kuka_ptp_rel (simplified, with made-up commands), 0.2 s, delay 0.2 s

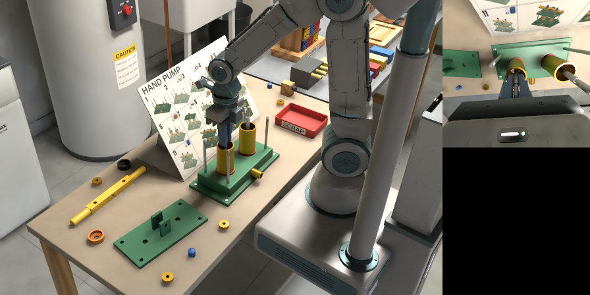R joints -27 3 -15 134 1 42 10, 375 74 156, 0 0 -100, 4 -100 0, 12. Torso joints 505. Base. Camera -292 920 965, 49 -62 -61, -78 -63 0

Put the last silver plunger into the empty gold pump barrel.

PTP_REL {A1 0.00, A2 -0.12, A3 0.00, A4 0.10, A5 -0.04, A6 -0.02, A7 0.03}
GRIP(35.1)
